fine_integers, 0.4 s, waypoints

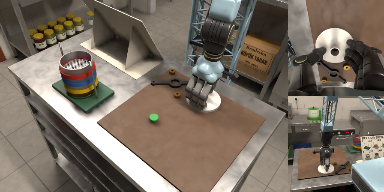R 608 198 45, 0 0 -100, 98 -18 0, 60, tips 0 -43 176, 30 40 178, 0 40 178, -30 40 178. Base. Camera 1326 393 718, -60 -40 -69, -55 84 -1
60828,19838,4474,-24085,-20157,-15,5978,0,-4281,17616,3034,3985,17789,0,4027,17819,-3034,3999,17789,0,0,0

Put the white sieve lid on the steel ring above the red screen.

60812,19832,4433,-24078,-20147,7,4450,0,-3390,17623,3034,3162,17794,0,3244,17823,-3034,3176,17794,0,0,0
